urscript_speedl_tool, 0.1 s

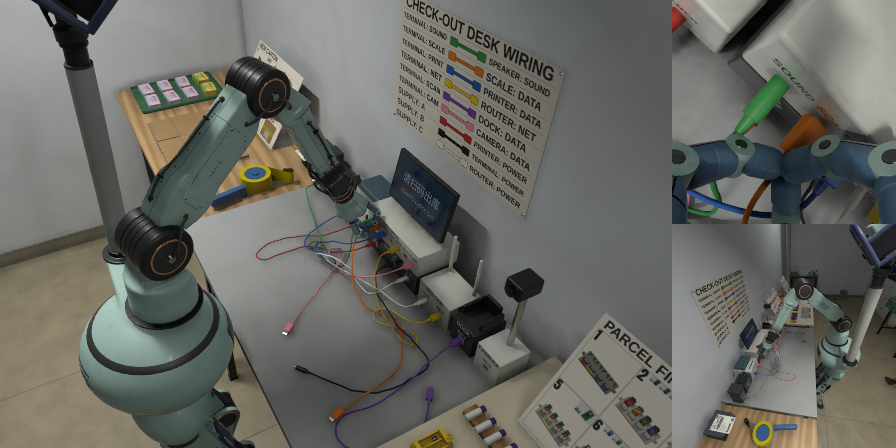R 89 1012 1208, 45 89 13, 65 -22 -73, 0, tips 0 -9 133, 6 3 130, -7 5 134. Base. Camera 1112, 0 63 77, 100 0 0

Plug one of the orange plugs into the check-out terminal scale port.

speedl(in_tool([0.016, 0.005, 0.012, 0.00, 0.00, 0.00]), a=5)
rq_move(255)
set_thumb([0.000, 0.000, 0.000])
set_index([0.000, 0.000, 0.000])
set_middle([0.000, 0.000, 0.000])
set_base([0.000, 0.000, 0.00])
